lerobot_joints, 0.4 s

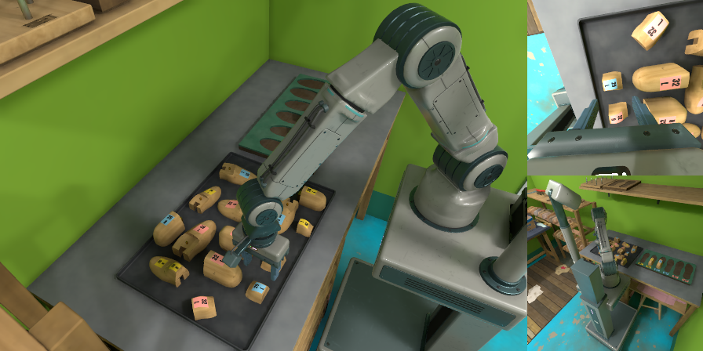R joints -45 34 0 109 -1 38 -38, 399 345 83, 0 -1 -100, 100 -10 0, 61. Torso joints 514. Base. Camera 202 727 802, 31 -63 -71, -90 -44 0
{"j1.pos": -45.5, "j2.pos": 33.5, "j3.pos": 0.2, "j4.pos": 108.8, "j5.pos": -0.6, "j6.pos": 38.0, "j7.pos": -38.3, "grip.pos": 55, "t1.pos": 514.4, "forward.pos": 0.0, "left.pos": 0.0, "turn_left.pos": 0.0}

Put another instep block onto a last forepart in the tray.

{"j1.pos": -46.5, "j2.pos": 37.5, "j3.pos": 1.2, "j4.pos": 107.2, "j5.pos": -1.2, "j6.pos": 35.1, "j7.pos": -38.4, "grip.pos": 55, "t1.pos": 514.5, "forward.pos": 0.2, "left.pos": 0.0, "turn_left.pos": 0.0}
